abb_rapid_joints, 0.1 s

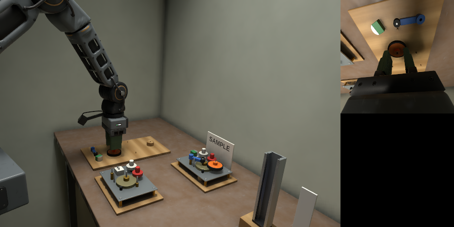R joints -4 42 106 0 32 20, 505 35 49, 0 0 -100, 27 96 0, 30. Torso joints 528. Base. Camera 22 -636 422, 72 62 -30, 67 -74 6
MoveAbsJ [-4.4,41.6,105.9,0.3,32.4,19.6], vmax, fine, tool0;
g_MoveTo 29.8;
Set_torso [527.7];
Set_base [0.0,0.0,0.0];

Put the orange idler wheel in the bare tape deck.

MoveAbsJ [-4.4,41.8,105.9,0.3,32.3,19.6], vmax, fine, tool0;
Set_base [0.1,0.0,0.0];
